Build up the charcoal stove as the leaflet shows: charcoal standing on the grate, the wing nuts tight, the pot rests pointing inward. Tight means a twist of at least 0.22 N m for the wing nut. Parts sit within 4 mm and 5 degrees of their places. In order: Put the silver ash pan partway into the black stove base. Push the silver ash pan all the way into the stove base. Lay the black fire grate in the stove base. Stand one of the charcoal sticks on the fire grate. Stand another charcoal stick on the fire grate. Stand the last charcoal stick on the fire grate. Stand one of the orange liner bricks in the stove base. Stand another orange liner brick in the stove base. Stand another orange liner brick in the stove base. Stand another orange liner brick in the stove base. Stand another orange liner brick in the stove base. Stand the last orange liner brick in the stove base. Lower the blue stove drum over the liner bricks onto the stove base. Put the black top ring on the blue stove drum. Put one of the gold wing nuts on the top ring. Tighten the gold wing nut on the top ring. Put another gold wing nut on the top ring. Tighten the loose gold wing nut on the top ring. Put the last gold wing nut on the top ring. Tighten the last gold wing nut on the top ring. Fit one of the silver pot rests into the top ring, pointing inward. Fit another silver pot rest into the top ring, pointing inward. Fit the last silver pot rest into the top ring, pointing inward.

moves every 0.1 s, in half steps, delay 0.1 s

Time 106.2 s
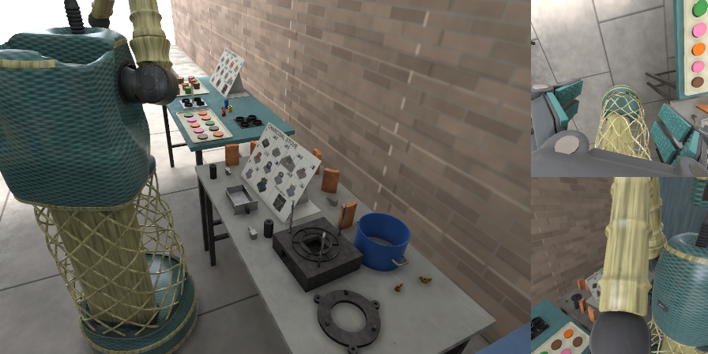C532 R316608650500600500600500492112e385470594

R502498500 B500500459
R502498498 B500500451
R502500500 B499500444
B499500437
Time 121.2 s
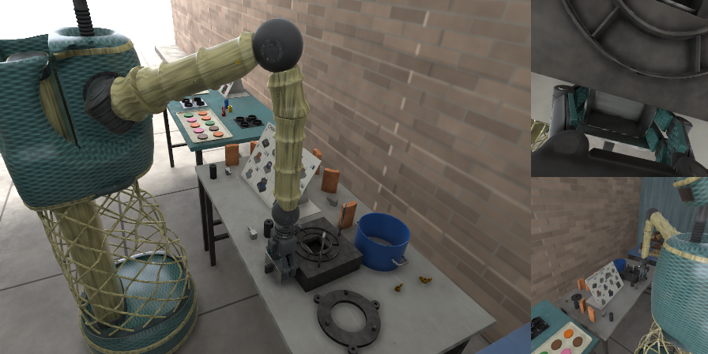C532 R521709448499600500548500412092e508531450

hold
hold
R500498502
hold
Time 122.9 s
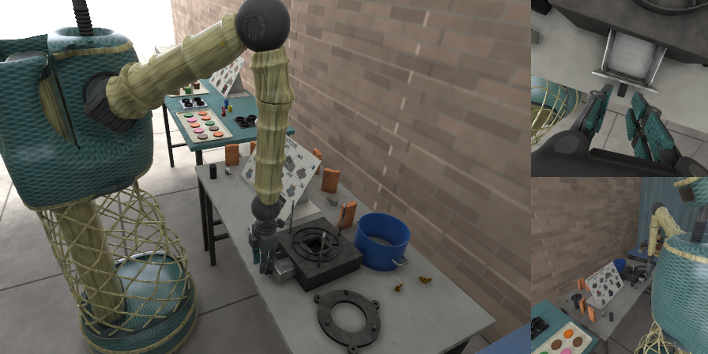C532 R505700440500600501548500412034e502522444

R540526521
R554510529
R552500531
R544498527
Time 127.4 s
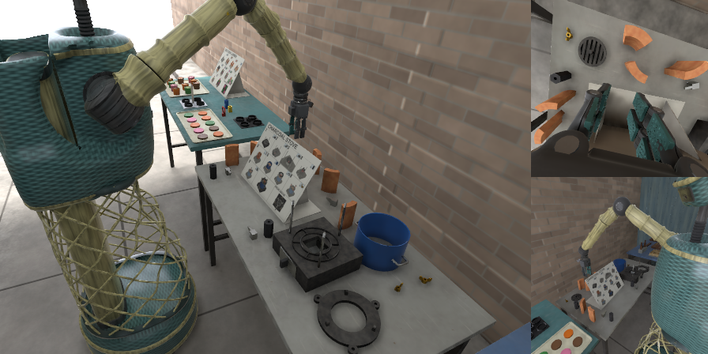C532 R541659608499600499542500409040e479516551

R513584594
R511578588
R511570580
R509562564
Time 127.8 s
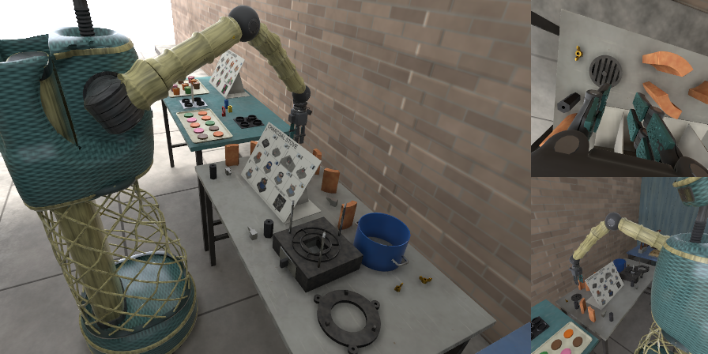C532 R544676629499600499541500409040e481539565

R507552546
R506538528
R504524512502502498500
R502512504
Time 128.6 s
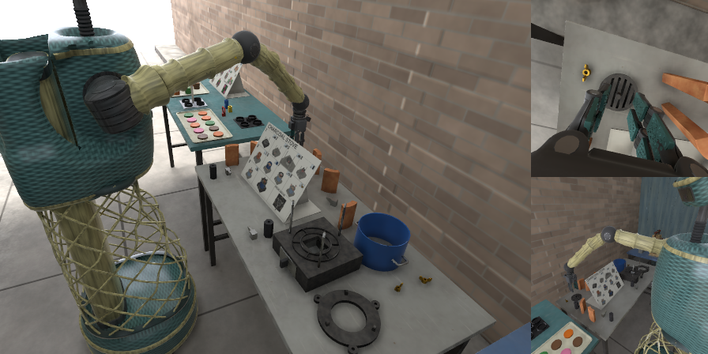C532 R546690641500600500540500408040e482557572

hold
R500498498
R500508498
R500524498
R500544498
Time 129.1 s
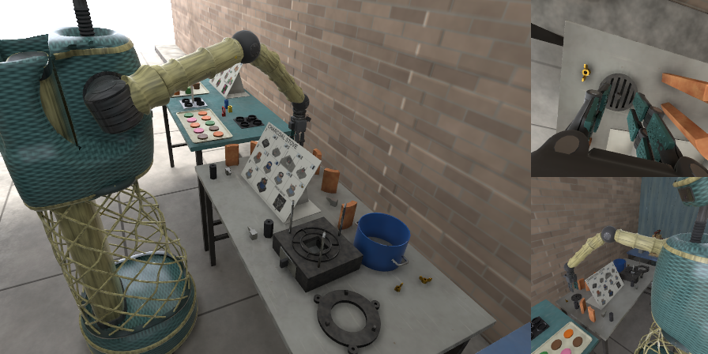C532 R546690641500600500540500408040e482557572

R502558498
R500562500
R498556502
R498544500
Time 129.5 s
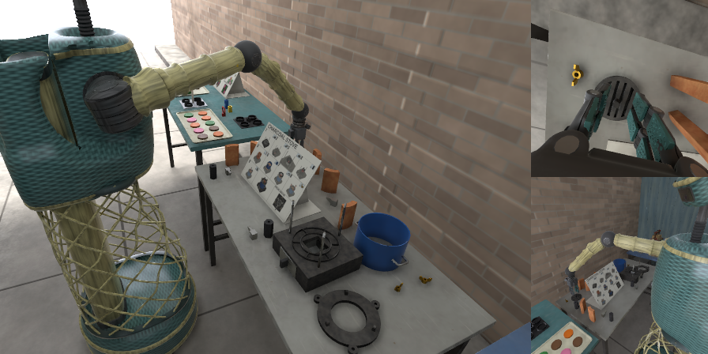C532 R546703641499600500540500408040e483570573

R500530498
R500516500
R500506500
hold
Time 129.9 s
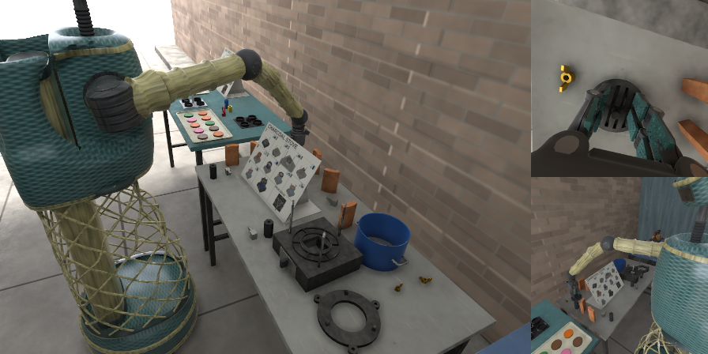C532 R546709641500600500540500408040e484574573

R500500500500498500460
hold
hold
hold
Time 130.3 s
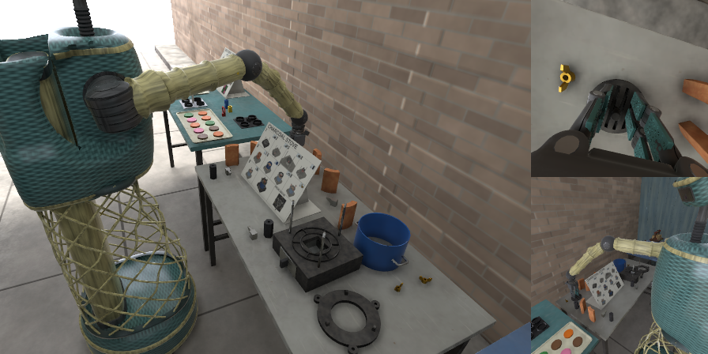C532 R546709641499600500541500409023e484574573

hold
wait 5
R502498498
hold
hold
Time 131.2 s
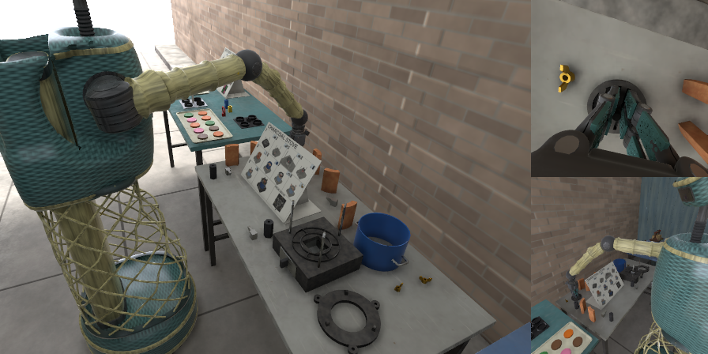C532 R546709641500600500541500409013e484574573

hold
R498478500
R498456498500502500500
R500430488500504500500
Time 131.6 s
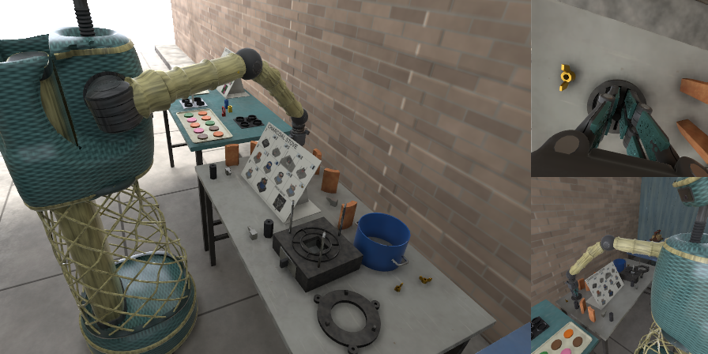C532 R546707640500600500541500409013e484572573

R500412476500506500500e500412480
R505396458500510500500
R505392444498514502500
R503392432498516502500
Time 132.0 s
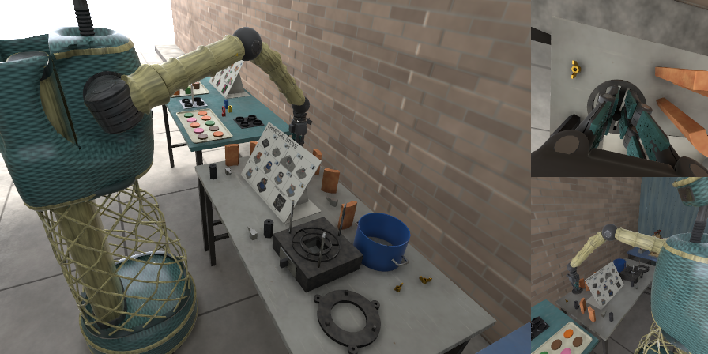C532 R547688634501600501535500406013e483554569

R501396428500518502500
R503396426500518502500
R503394424498518502500
R503394424498518502500
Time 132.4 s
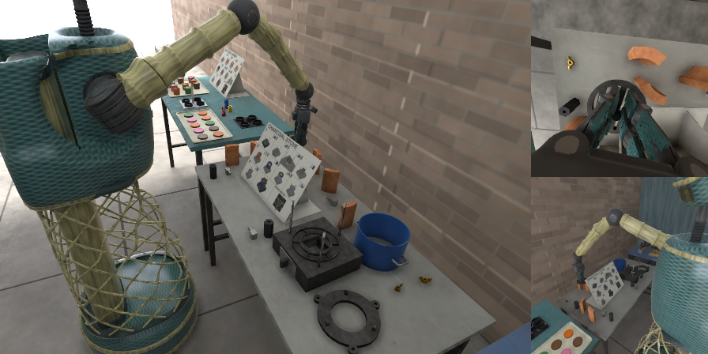C532 R547663616500600501521501402013e479524557

R503396424498518502500
R503400420498518502500
R503406416500520500500
R503432402500524500500
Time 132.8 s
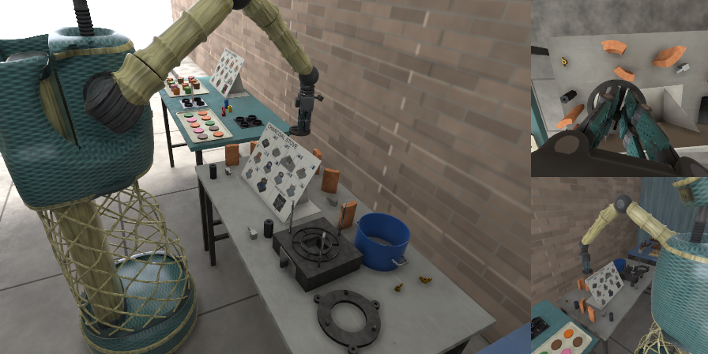C532 R548644601500600500509500400013e475510549

R506460386498528502500
R508484380498528502500
R508492378500528502500
R504496376500530502500
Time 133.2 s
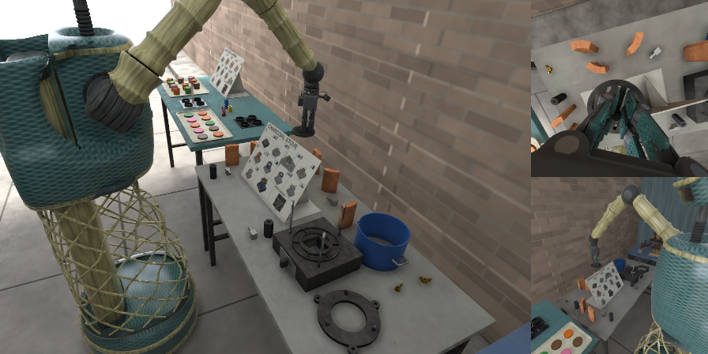C532 R549637573500600501486501401013e473495533

R504494374498530500500
R504496374498530500500
R504494376498530502500
R504496374500530502500
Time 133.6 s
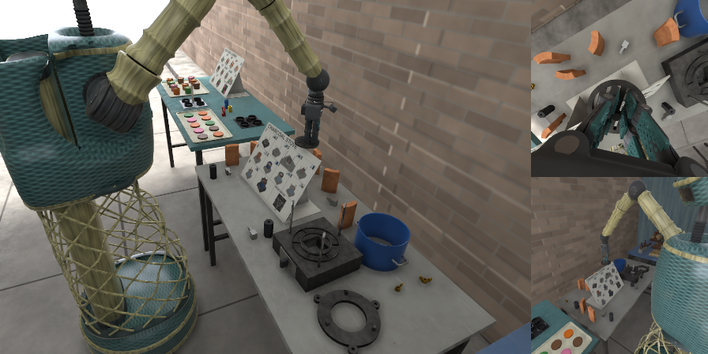C532 R550637549500600500467500406013e473491524

R506496376500530500500
R504498376498530500500
R504502378498530500500e513492440
R506512378500530500500e521500438
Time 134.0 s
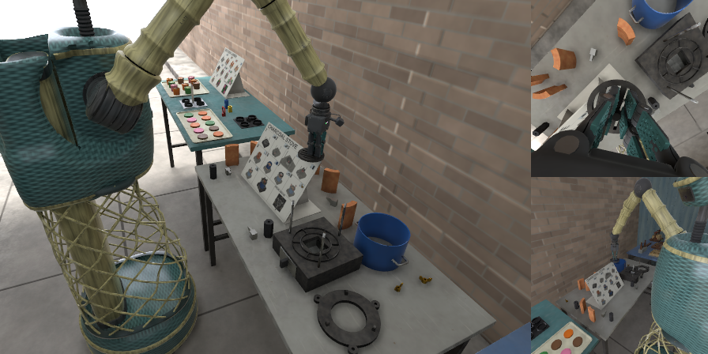C532 R552637519500600500444500417013e475487508

R506522380500528500500e525508444
R506526382498528502500
R504526382498528502500
R506526384500528500500
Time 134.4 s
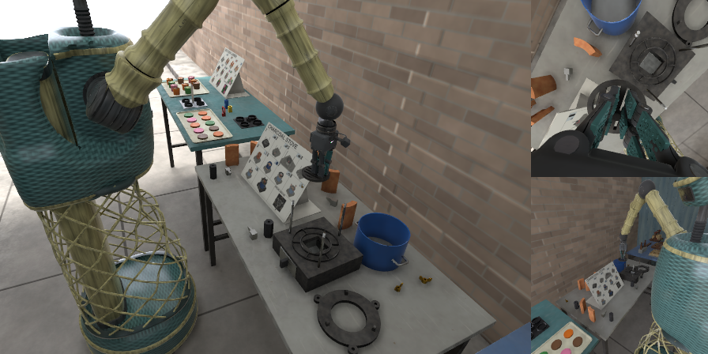C532 R553642495500600500429500430013e480488499

R506530384500528498500
R506546390498526500500
R505562406498524500500
R503576432500518500500
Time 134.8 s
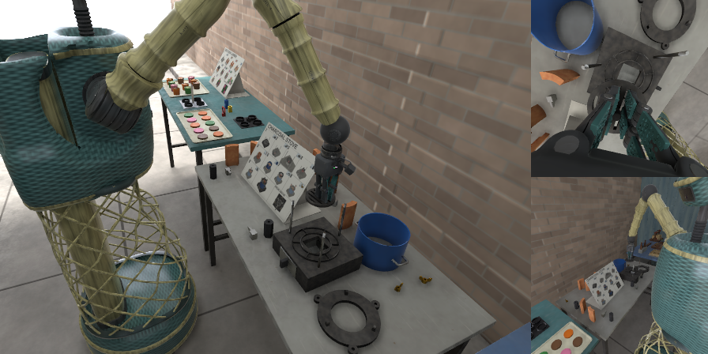C532 R554654468500600500415500448013e489496483

R499582452500510500500
R496574474500506500500
R498560490
R498538500
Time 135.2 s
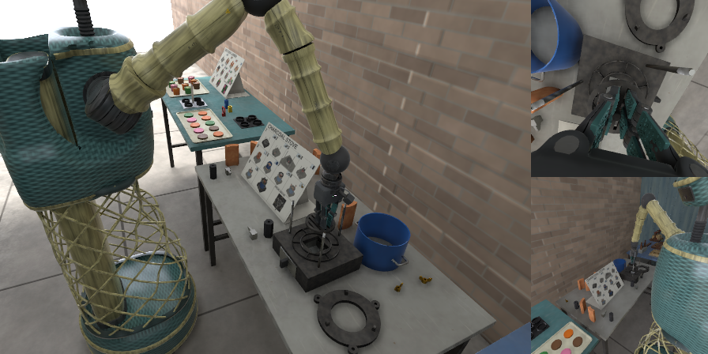C532 R554669461499600501412500453013e497505477

R498522502
R498508502
R500500504
R500496504
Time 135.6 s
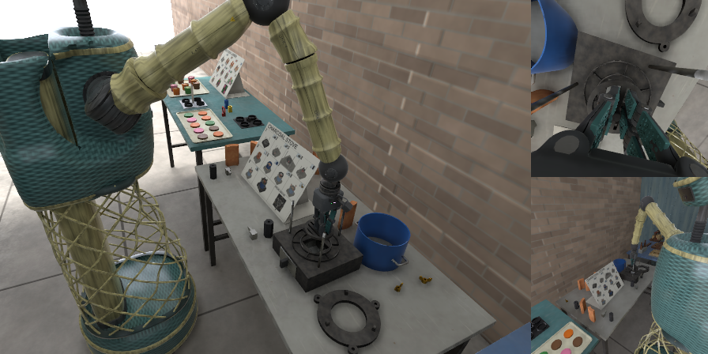C532 R554674461500600500412500453013e500510476

hold
hold
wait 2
R496496502
hold
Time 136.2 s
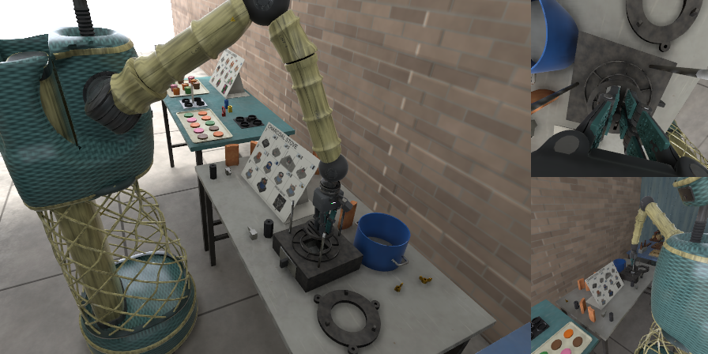C532 R554674461500600500412500452013e500510476

hold
hold
R496512504
R494532506500498500500
R494548504
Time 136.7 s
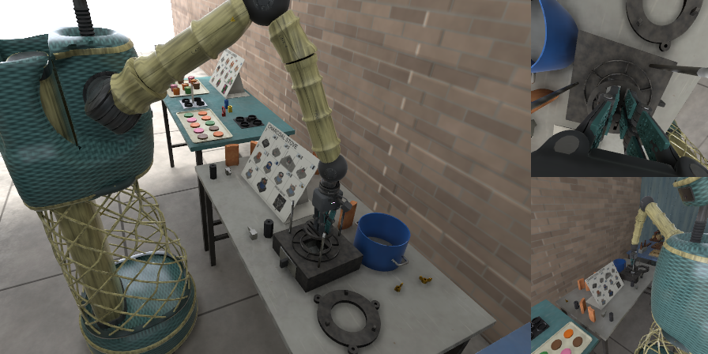C532 R554677462500600500412500452013e502513476

R496552500
R498544500
R498532502
R498518502
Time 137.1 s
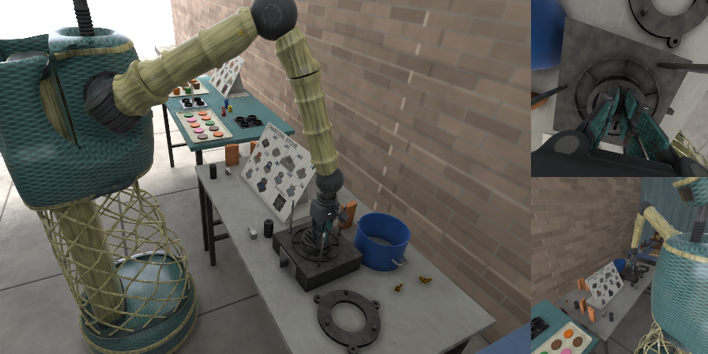C532 R553687462499600500412500452013e506519475

R498510500
R498508500
R498508500
hold
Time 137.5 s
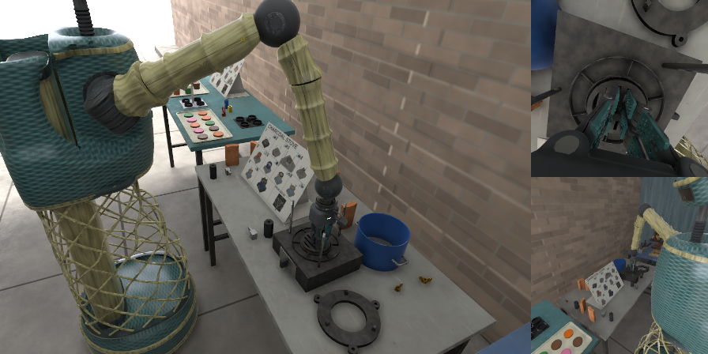C532 R553691462500600500412500452013e508523475

R500500502
hold
hold
hold
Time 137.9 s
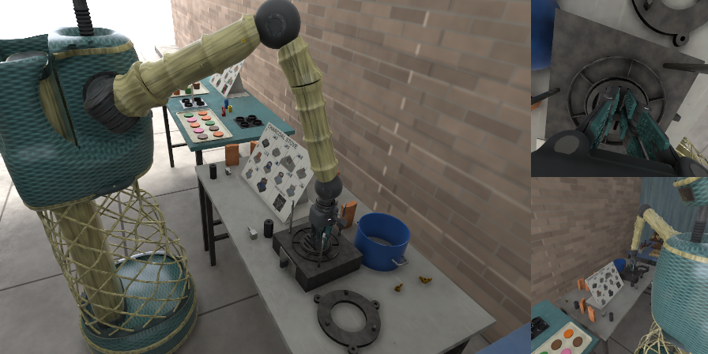C532 R553692462500600500412500452013e508523474

R500502502500500500514
R500502502500500500513
hold
hold
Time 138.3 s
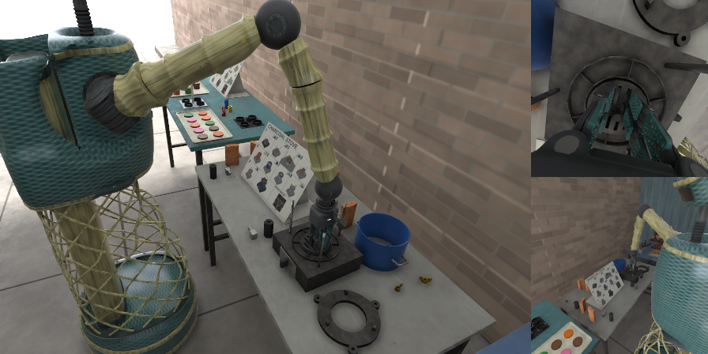C532 R553692462500600500413500452026e508524475

hold
R498498498
hold
hold
R500500502
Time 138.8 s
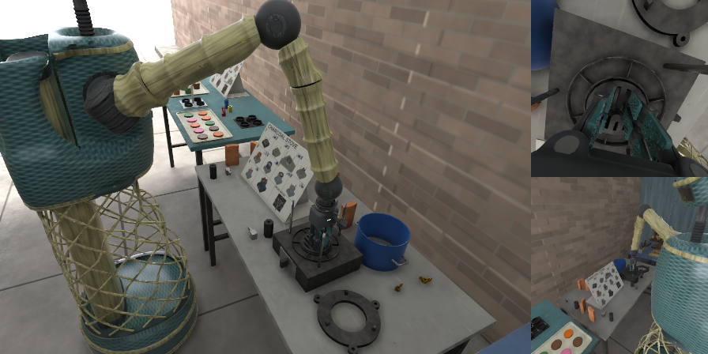C532 R553692462500600500412500452026e508523474

hold
hold
R500500502
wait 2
R500480502
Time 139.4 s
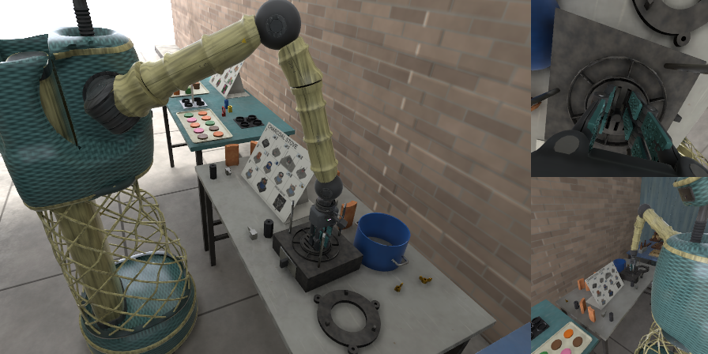C532 R553692462500600500412500452026e508524475

R500456502
R498428502
R492410504500500500528
R476396516
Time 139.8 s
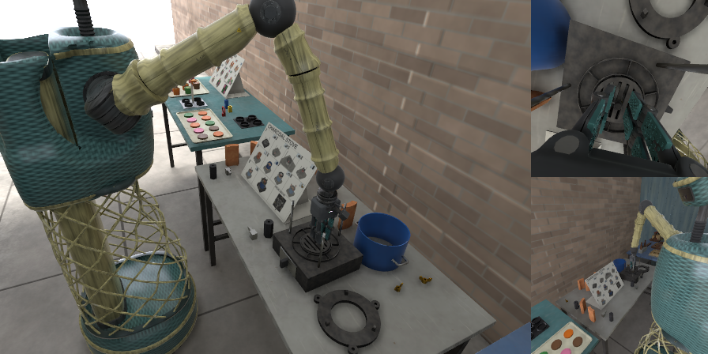C532 R553678463500600501413500452028e502512476

R460392527498502500500
R446392535e424406535
R435400543498502500500e420412535
R421428553500504502500e427428543
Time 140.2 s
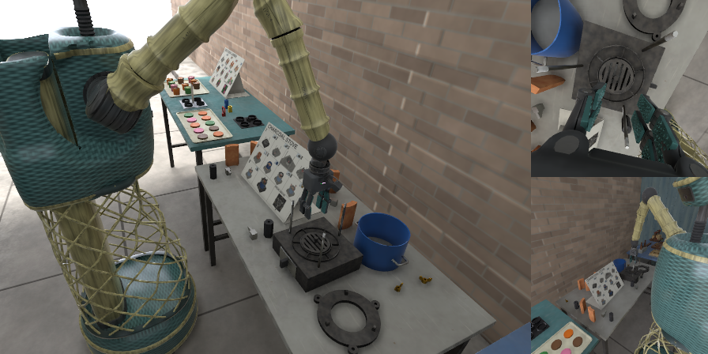C532 R542655470501600500412501453054e485492483

R409460565500504502500
R403490571500504502500
R403516569500504502500
R419554557
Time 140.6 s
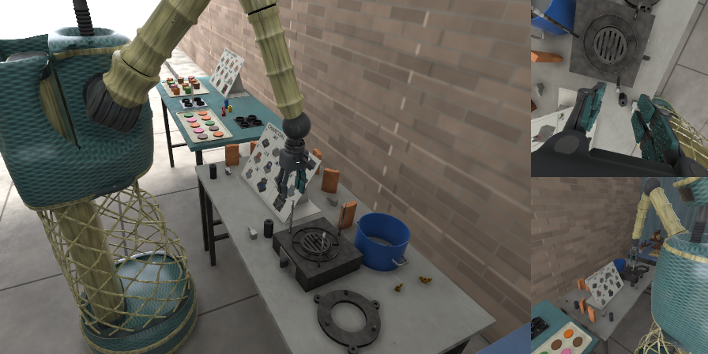C532 R524651482501600500411501455054e476484491

R439588541500502502500
R464604525
R482598512
R490580506
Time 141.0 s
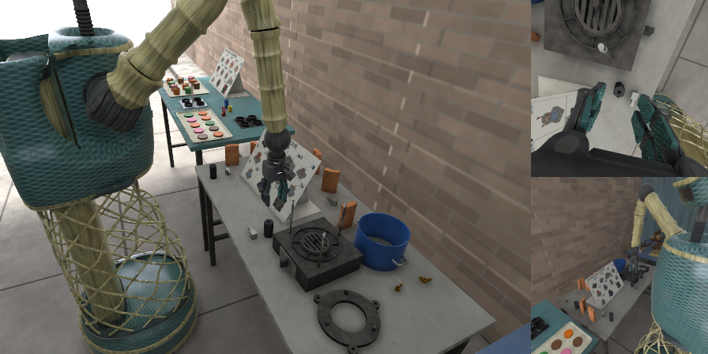C532 R513670490500600499410499456054e485493495

R494564504
R498546502
R498528502
R498514500
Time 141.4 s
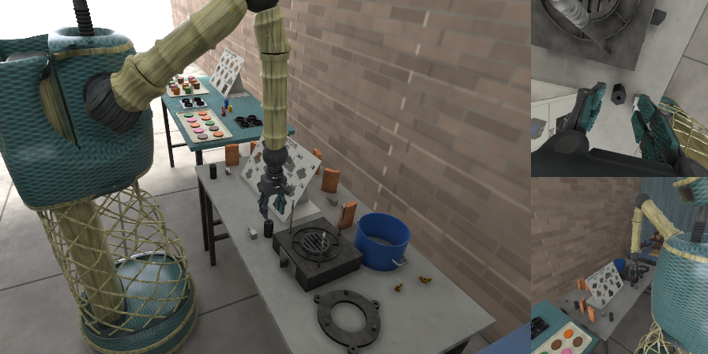C532 R512683491500600499410499456054e497506493

R498504500
hold
hold
hold
R500514498
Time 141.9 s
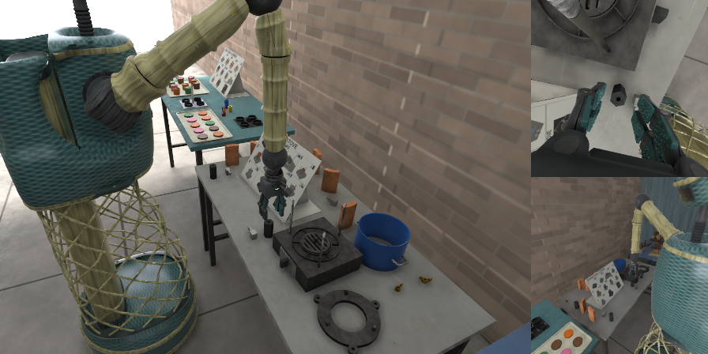C532 R512684491500600500410500456054e497507492

R498530498
R498546498
R500554498
R498550500
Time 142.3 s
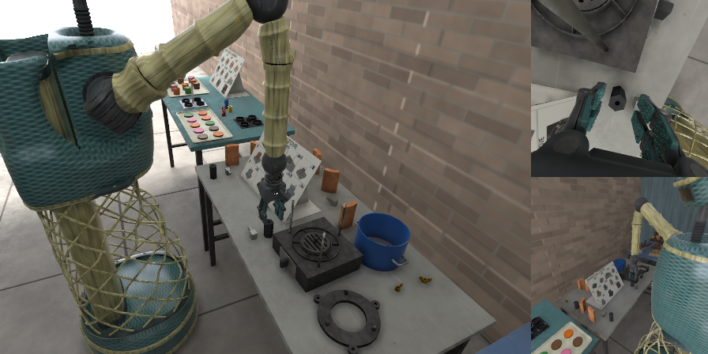C532 R512692490500600500410500456054e503515490

R498542500
R500530502
R500520500
R498510500
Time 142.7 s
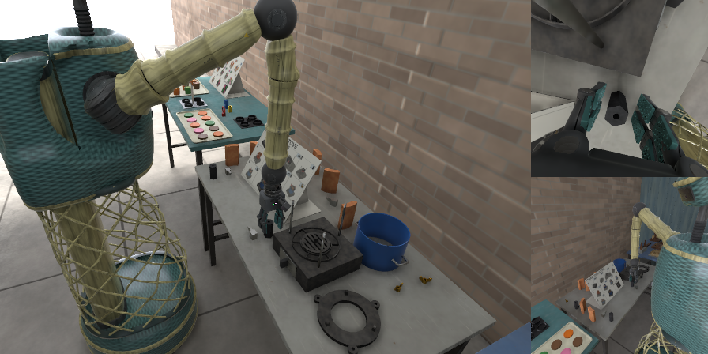C532 R512700490500600500410500456054e507522489

hold
hold
R500498500502500500465
hold
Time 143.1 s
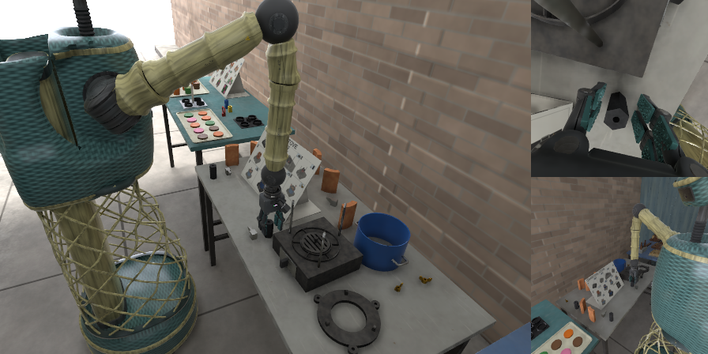C532 R512701490500600500410500456054e508523489

hold
hold
hold
hold
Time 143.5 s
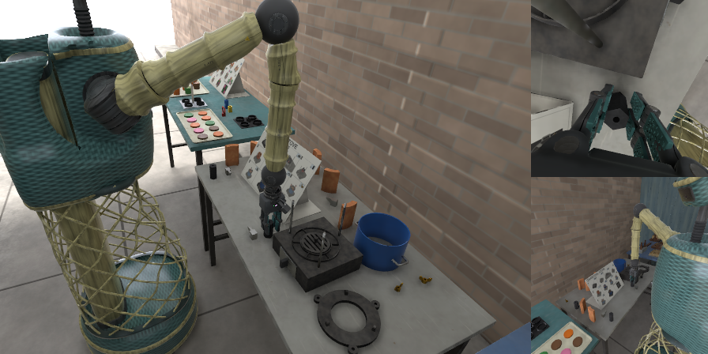C532 R512701490500600501410500456031e508523487

R500480500
R500456500
R498430502
R500410502
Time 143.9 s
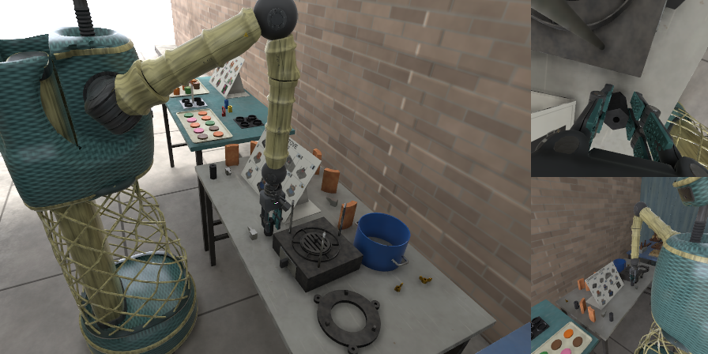C532 R512695490500600501410500456031e503515488

R514394504498502500500
R534388508498506500500
R562396511498512500500
R586406511500516500500
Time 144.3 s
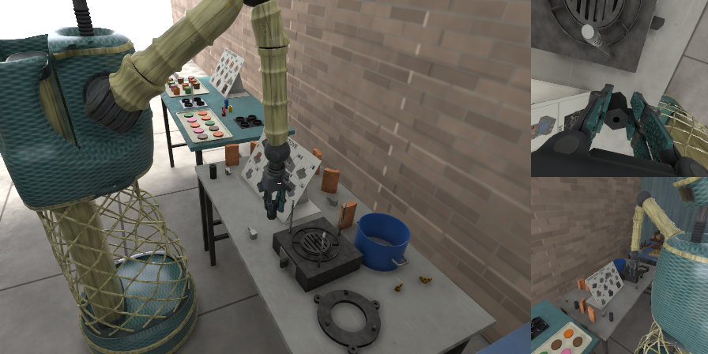C532 R515675491501600500409501458031e491499493

R600422503500518502500e465472538
R600442491500520500500e488494526
R596480475500524500500e518520512
R589514459500524500500
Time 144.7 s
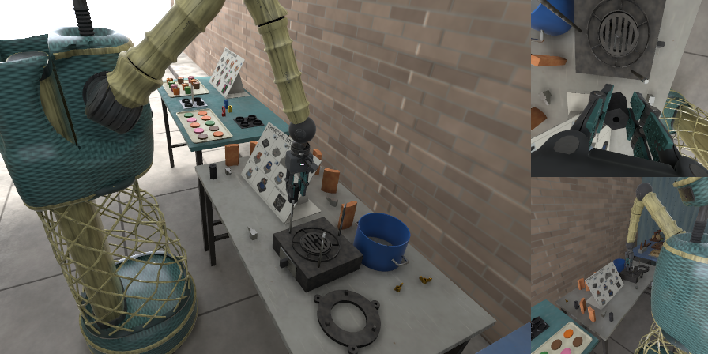C532 R535658491500600500404500471031e483492502

R577534437500524498500
R565538419500524498500
R547534409500522498500
R531530408500520498500
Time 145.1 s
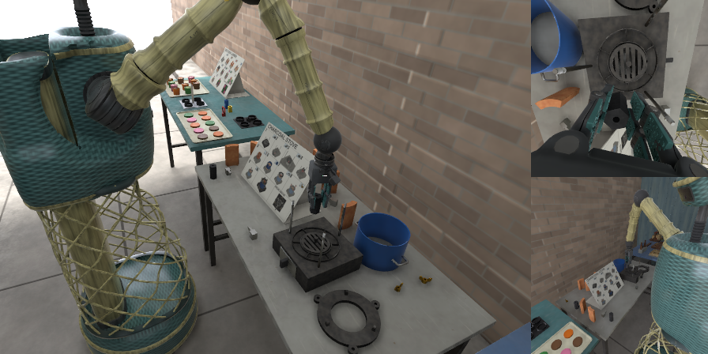C532 R552663478499600500401499489031e493502498

R517530418498516498500
R509530432498512498500
R503526456
R500518474500504500500
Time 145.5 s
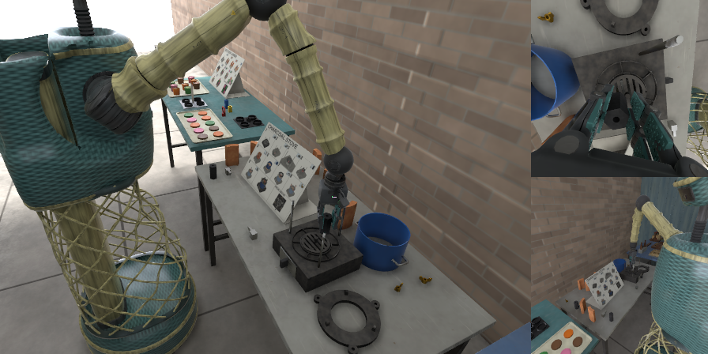C532 R558671459500600500400500502031e501511485

R498508488
R498504498
hold
hold
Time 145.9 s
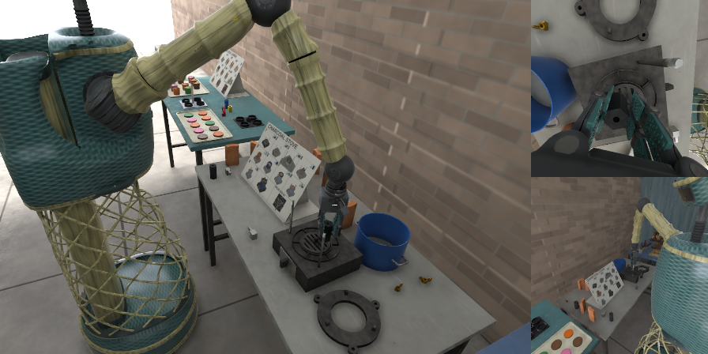C532 R558673457500600500400500503031e502512484

hold
R500512504500500498500
R500526508
R500530506
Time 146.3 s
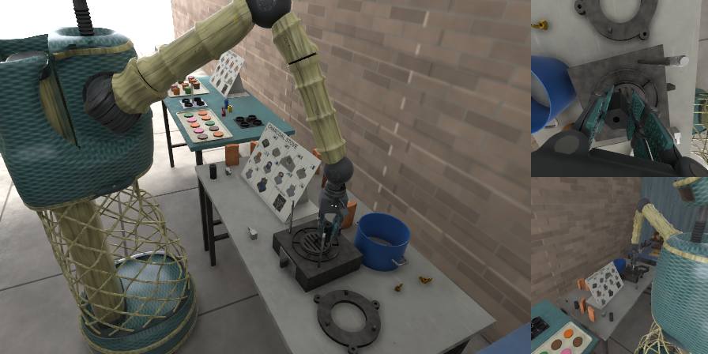C532 R558676458500600500400500503031e503514484

R500524502
R498516500500500498500
R498510500
R498508502
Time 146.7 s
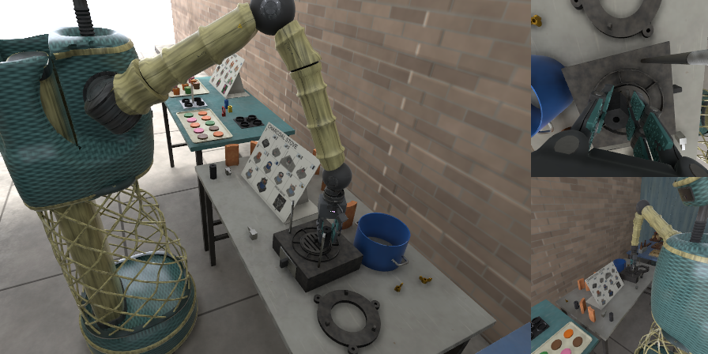C532 R558680458501600500400501503031e505517483

R500508502
hold
R500504502
hold
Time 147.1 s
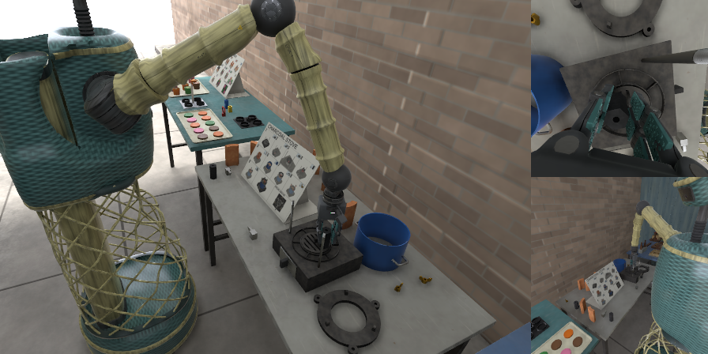C532 R558681458501600500400501503031e505518482

hold
hold
R500504500500500500515
R500504500500500500511
hold
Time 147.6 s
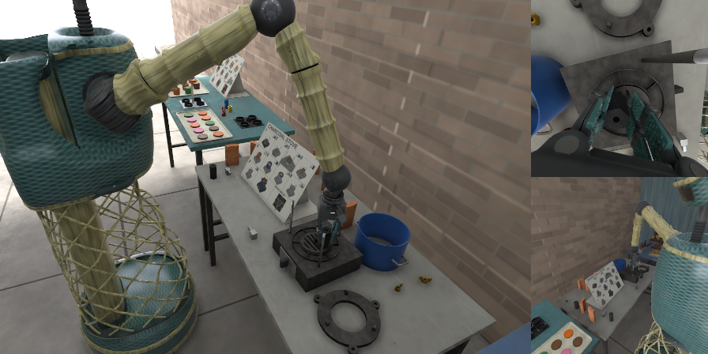C532 R558681458501600500400501503041e505518482

hold
hold
hold
hold
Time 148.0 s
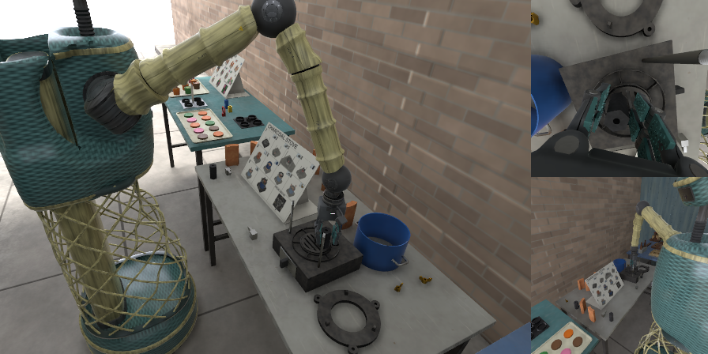C532 R558682458501600500400501503042e505518482

hold
R498478500
R498454502500498500512
R496432516500494500500
